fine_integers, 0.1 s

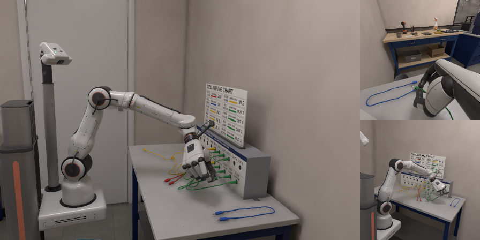R 591 -395 113, 45 -37 -81, -64 -77 0, 0, tips 25 53 154, 26 78 156, 9 64 89, -15 61 79, -31 60 72. Base. Camera 66 -1282 573, 37 91 -20, 93 -37 4
59059,-39529,11311,26416,-9536,8495,0,2514,5342,15434,2601,7837,15640,935,6410,8856,-1460,6149,7932,-3138,6006,7156,0,0,0

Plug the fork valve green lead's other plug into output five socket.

60993,-38140,11878,27198,-7630,9342,26,2913,7371,14370,3013,6011,14575,935,6416,8869,-1481,6168,7935,-3137,5962,7092,-1,1,0
